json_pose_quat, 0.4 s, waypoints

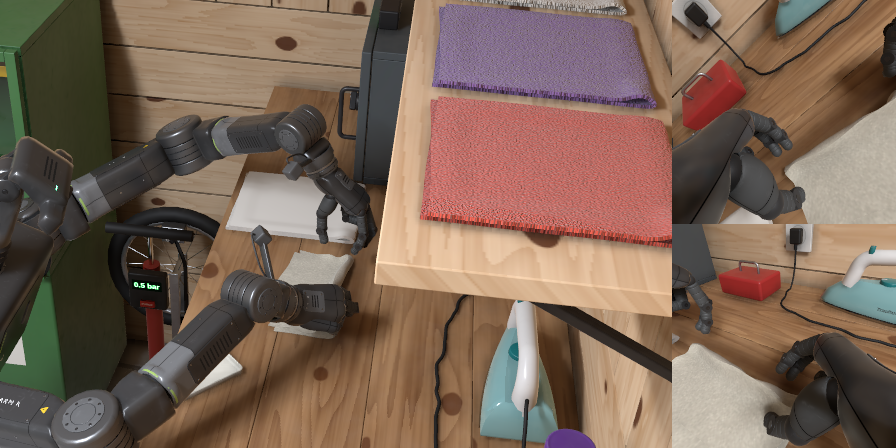R 675 64 39, -3 63 -78, 98 18 10, 45, tips 14 16 124, 24 76 125, 6 76 125, -10 40 66, -21 39 60. L 685 246 57, -8 -3 -100, -99 14 7, 44, tips 15 -17 124, 24 -76 126, 6 -76 125, -10 -41 66, -22 -39 60. Camera 805 -1278 1103, -7 83 -55, 99 12 5
{"right": {"position": [0.675, 0.064, 0.039], "rotation": [0.222, -0.589, -0.736, -0.248], "gripper": 0.045, "thumb": [0.014, 0.016, 0.124], "index": [0.024, 0.076, 0.125], "middle": [0.006, 0.076, 0.125], "ring": [-0.010, 0.040, 0.066], "little": [-0.021, 0.039, 0.060]}, "left": {"position": [0.685, 0.246, 0.057], "rotation": [0.040, 0.656, -0.753, -0.014], "gripper": 0.044, "thumb": [0.015, -0.017, 0.124], "index": [0.024, -0.076, 0.126], "middle": [0.006, -0.076, 0.125], "ring": [-0.010, -0.041, 0.066], "little": [-0.022, -0.039, 0.060]}}

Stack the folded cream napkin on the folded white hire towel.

{"right": {"position": [0.675, 0.064, 0.050], "ring": [-0.010, 0.041, 0.066], "little": [-0.022, 0.040, 0.059]}, "left": {"position": [0.675, 0.246, 0.063], "rotation": [0.014, 0.650, -0.760, 0.007], "middle": [0.006, -0.077, 0.125], "little": [-0.021, -0.039, 0.060]}}
